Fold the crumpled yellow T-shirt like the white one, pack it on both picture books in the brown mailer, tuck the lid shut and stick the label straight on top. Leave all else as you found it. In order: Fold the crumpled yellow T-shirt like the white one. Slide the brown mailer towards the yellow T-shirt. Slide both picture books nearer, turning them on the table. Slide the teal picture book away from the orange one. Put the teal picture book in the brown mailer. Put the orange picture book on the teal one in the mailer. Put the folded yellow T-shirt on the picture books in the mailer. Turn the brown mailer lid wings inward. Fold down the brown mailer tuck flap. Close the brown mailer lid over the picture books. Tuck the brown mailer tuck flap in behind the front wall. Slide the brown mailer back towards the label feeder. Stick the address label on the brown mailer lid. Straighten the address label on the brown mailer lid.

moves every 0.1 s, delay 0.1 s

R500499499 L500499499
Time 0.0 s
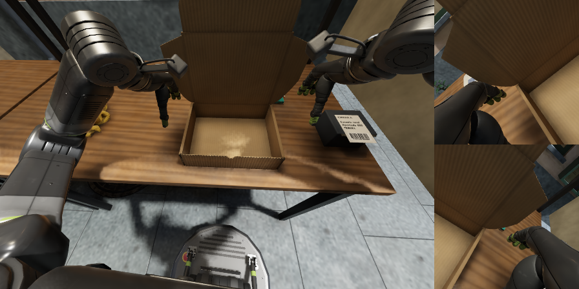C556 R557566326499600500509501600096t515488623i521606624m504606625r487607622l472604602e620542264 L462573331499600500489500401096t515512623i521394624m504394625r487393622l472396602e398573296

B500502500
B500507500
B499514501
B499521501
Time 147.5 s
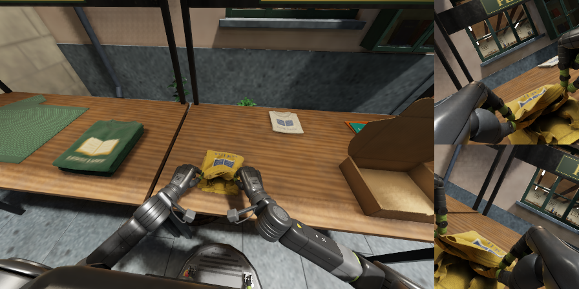C548 R516628323472580554496443582000t515533625i517548624m506545563r490543556l478541551e600620242 L481628324538579548480557420000t515461625i520447626m507455562r490457556l478458551e399623232

hold
hold
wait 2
R500501498501500500500 L500501498501500500500
R500503495502500500500 L499502495
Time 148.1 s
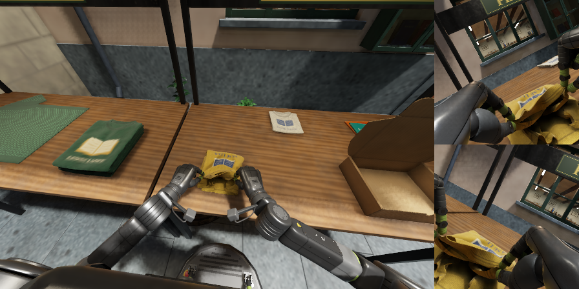C548 R517628324472579554496443582000t515533625i517548624m506545563r490543556l478541551e600620242 L481629325538579548480557420000t515461625i520447626m507455562r490457556l478458551e399623232

R499505491502500500500 L498505492502500499500
R499507488502500500500e502502487 L498507490502500499500
R499509486503500501500e502502485 L498510489503500499500
R499512486503500501500 L498510489503500499500
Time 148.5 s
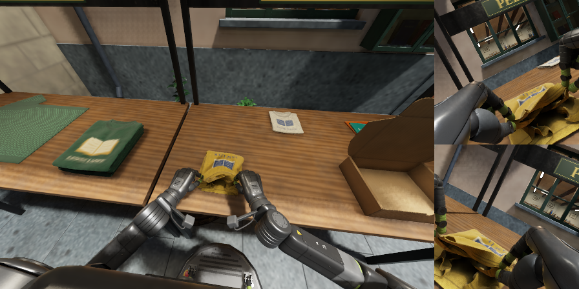C548 R516630320472578556496441580000t515533625i517548624m506545563r490543556l478541551e600621239 L480631321539578550480559422000t515461625i520447626m507455562r490457556l478458551e400622227

R499513487504500500500 L498511490504500499500
R499513489504500500500 L498511491504500499500
R500512491505500500500 L498512492504500499500
R500511493504500500500 L498511494504500499500
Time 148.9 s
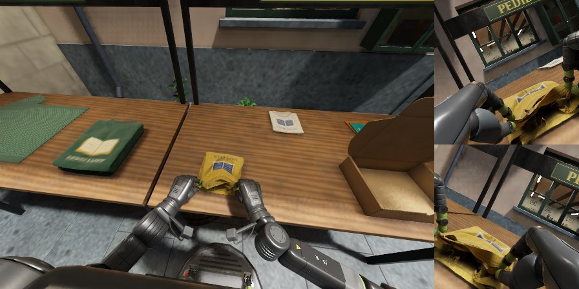C548 R516635315472575560496436577000t515533625i517548624m506545563r490543556l478541551e600621232 L479635318540575553481564425000t514461625i520447626m507455562r490457556l478458551e402622218

R500509496503500500500 L499509496504500499500
R499506497502500500500 L499507497
hold
R500501500
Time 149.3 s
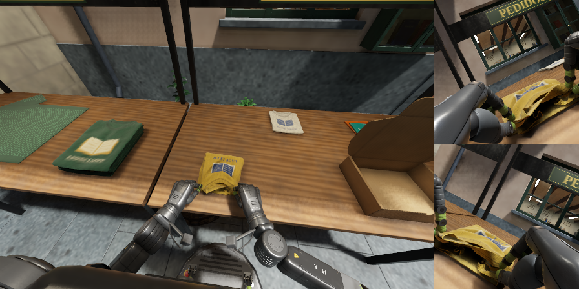C548 R516638314472572563496433574000t515533625i517548624m506545563r490543556l478541551e600622228 L479638316540572557482567428000t514461625i520447626m507455562r490457556l478458551e406621210

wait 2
R500500501 L500500501
hold
Rt501516495i502488495m500499501 Lt503486495i499516493m500500501r500500501
R500498500t500508497i500499499m500499505r500499502l500500503 L500499500t502495498i498507497m500501505r500501502l500501501
Rt500499499i499512501m500500507r500498507l501498507 L500498500t502506499i497493499m500499507r500502505l500501504
R500498500t500496499i498515500m500499509r500498506l500499505 Lt502510500i497488500m500501509r500503509l501502505
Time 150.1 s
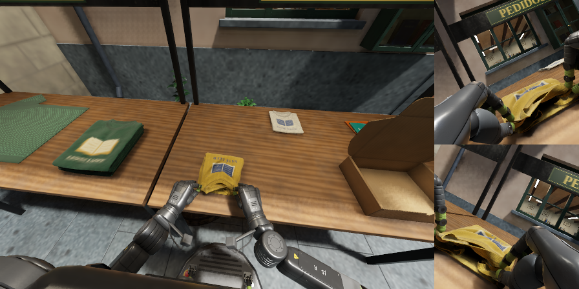C548 R516637313472572563496433574000t515534625i517550625m506544566r490542557l478541552e599622227 L479638316540572557482567428000t513462625i518447626m507456565r490457557l478459552e406621210

Rt500494500i498516500m500499507l500499503 Lt503511500i496486499m500501508l500501504
Rt500496500i499510500r500500502l500500502 Lt501507500i497491500m500501504
Ri500504500r500500502 Lt500502500i499497500m500500502l500500502
Ri500499500r500500502 Lr500500501
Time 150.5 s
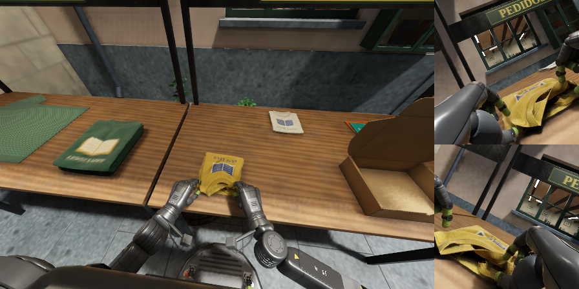C548 R516637313472572563496433574011t515529624i515566625m507543574r490541563l478540557e600622227 L479638315540572556482567428011t515472624i515435625m507456574r490460565l478460556e406621210

Rr500500502l500500501 Li500501500
Rt500504500l501499501 Ll500500502
Rt501508499i501495499m500500498r500500499l501500499
Rt501512497i501491497m500500497r500500497l501500497
Rt500508498i501493498m500500497 Ll501501501
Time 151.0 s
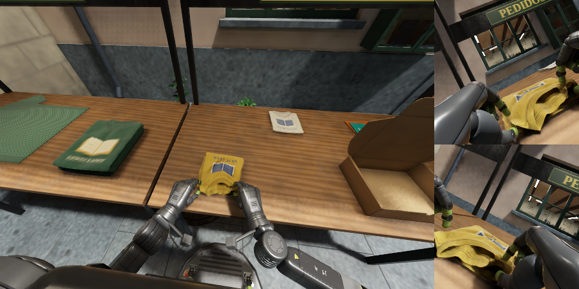C548 R516637313472572563496433574007t515532624i515564625m507543574r490541565l479539559e600622227 L479638315540572556482567428011t515471625i515435625m507456574r490460566l478460559e406621210

Rt500502500i500498500m500500497r500500497
Rt499497501i499503501m500500497r500500497l500500498
Rm500500497r500501498
Ri499503501l500501499
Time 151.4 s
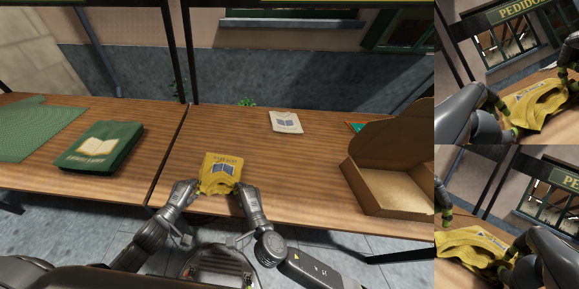C548 R516637313472572563496433574000t516538623i516559624m507543570r490540561l479540556e600622227 L479638315540572556482567428011t515471625i515435625m507456574r490460566l479461560e406621210

Rt500498501m499500500r500501501l500500501
R501499500i500502501m500500502r500500502 L500499500
R503495497m500500503r500499503l500499502 L497494498
R507489494498500500500l500500502 L493488495498500501500
R512481495495499499500m500500502r500500502 L488480498496501502500
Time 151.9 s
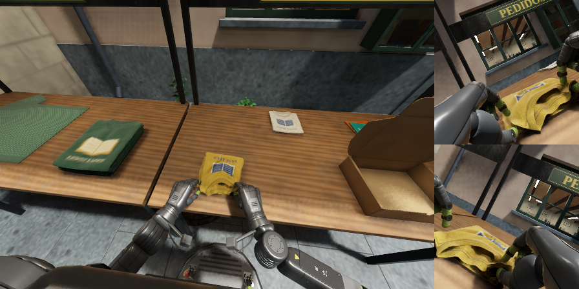C548 R516637313472572563496433574003t515535624i516562625m507543570r491541562l478540556e600622227 L479637315540572556482567428011t515471625i515435625m507456574r490460566l479461560e406621209

R517475499492498498500t500495500i500501500m500500502r500500502l501499502 L484475504493502504500
R520473510490497496500t500494500i499502500m500500502l501499502e526477528 L482472516491503506500
R522474521488496495500m500500502r499500502l500500502e527472539 L483473526489504508500
R521476528487495494500m500500502e525468544 L485477532488505509500
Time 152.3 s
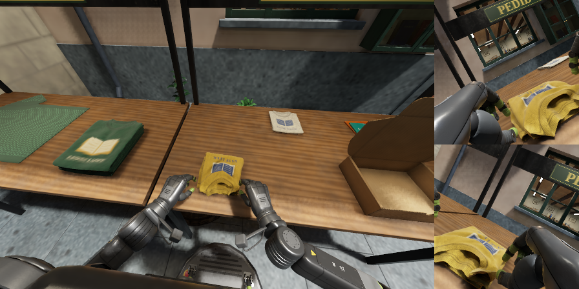C548 R522629312472578556493440580007t515531624i516563625m507543572r491540564l479539558e607616232 L473629316538578550478560423011t515471625i515435625m507456574r490460566l479461560e392615220

R520479529486494493500 L488481534488506510500
R517482527486493492500r500500501 L491485532488507510500
R516484527486492492500 L493486532489508511500
R512488525487492493500 L495489529490508511500
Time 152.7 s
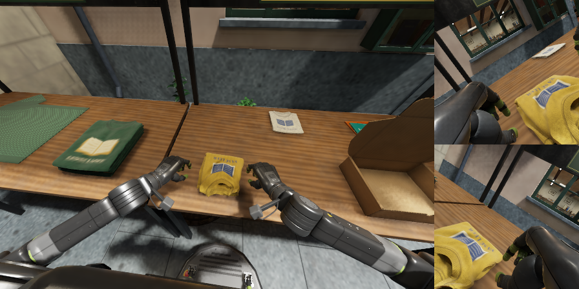C548 R529622321476588540482455588010t515529624i515565625m507543574r490541566l478539560e615604247 L468622327531588535465545418011t515471625i515435625m507456574r490460566l479461560e378603248

R510492522488492493500 L497491526491508509500
R507496516491494495500 L500494519493506507500
R505497512494496496500 L500495514495504505500
R503498506496498498500 L501497507497503503500
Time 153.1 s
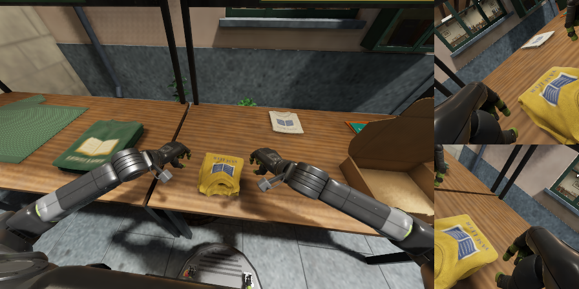C548 R533618329482595524470471591010t515529624i515565625m507543574r490540566l478539560e618594258 L466619336522595521452529417011t515471625i515435625m507456574r490460566l479461560e378596264

hold
hold
hold
hold
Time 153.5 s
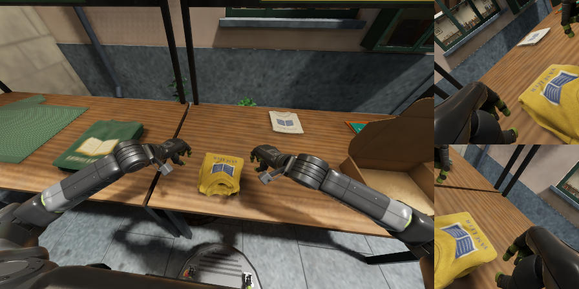C548 R534618331483596521468475591010t515529624i515565625m507543574r490540566l478539560e618593260 L466619338520596518450526418011t515471625i515435625m507456574r490460566l479461560e379595268

hold
R500500499 L500498499
hold
hold
R500499499
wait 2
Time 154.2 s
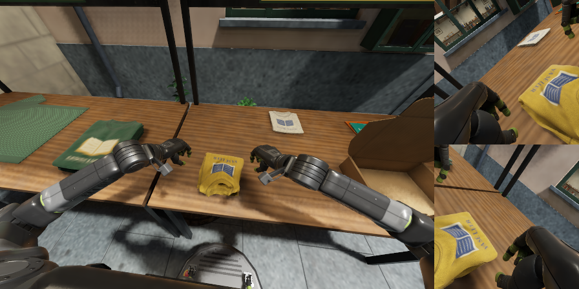C548 R534618330483596521468475591010t515529624i515565625m507543574r490540566l478539560e618593260 L466619337520596518450526418011t515471625i515435625m507456574r490460566l479461560e378595268

Rt500499501i500503501
Rt500486503i500517501m499502507r500500503l501499501
Rt499465500i499542495m497524533r499507526l501499512
Rt499447489i504555485m495562540r497540547l497517539
Rt499450481i505546482m497575527r493578538l492558541
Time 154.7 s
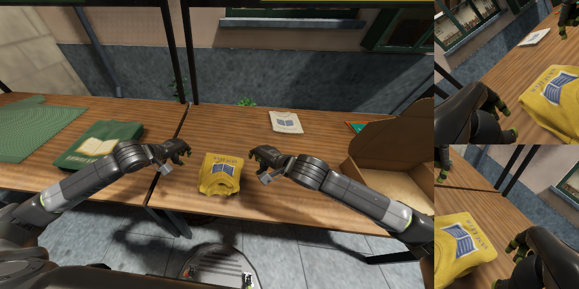C548 R534618330483596521468475591050t514507626i515592625m505552595r491542581l479538566e618593260 L466619337520596518450526418011t515471625i515435625m507456574r490460566l479461560e378595268

Ri504523488m500566503r495577516l488583514
Rt501485489i503511492m502535492r502554493l493567490
Rr504521491l498534479
Rt501497497r503510494l501510489
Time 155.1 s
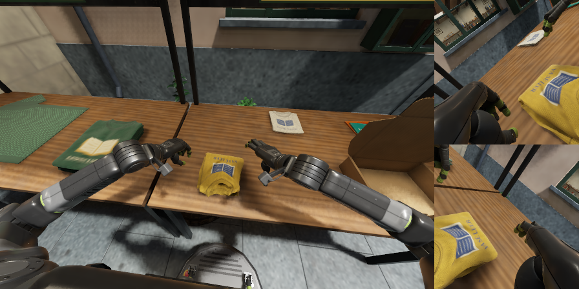C548 R534618330483596521468475591096t514465608i520627609m504628610r485624608l468618591e618593260 L466619337520596518450526418011t515471625i515435625m507456574r490460566l479461560e378595268

Lt511515500i503493500m499503502r500502504l501501504
Rl500504496 Lt510530500i503486502m499499506r499499507l500499506
Rl499503496 Lt509529501i503486502m499498507r498499507l498500506
Lt509524498i504486501m499497508r498498507l498499506
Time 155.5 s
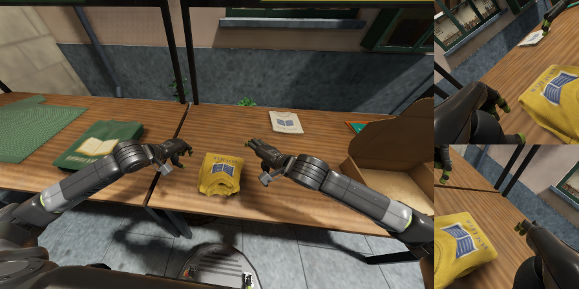C548 R534618330483596521468475591096t515464607i520629607m504630609r487630604l470623586e618593260 L466619337520596518450526418034t524490625i518426627m506457578r490461571l479461564e378595268

Lt510518496i504486500m499497508r499498507l499498506
Lt511519493i503486499m500496508r500497507l499498506
Lt510515494i502486499m500495508r500497507l499497506
Lt511510494i501486497m500495507r500496507l499497506
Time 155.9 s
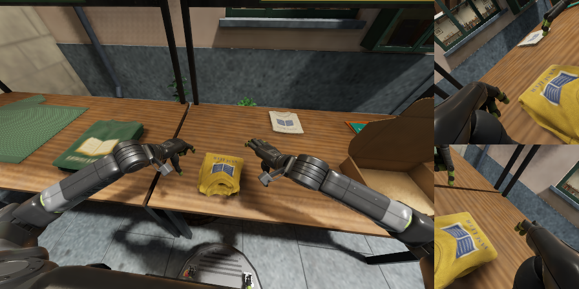C548 R534618330483596521468475591096t515463606i520629607m504630609r487631604l469625583e618593260 L466619337520596518450526418070t535516621i522409627m505453588r489458580l477459571e378595268

Lt512504496i501486497m500494507r500496507l500496506
Lt513501496i501487496m500494507r500495507l500496506
Lt511500497i501487495m500493507r500495507l500495506
Lt513499496m500493507r500494507l500495506
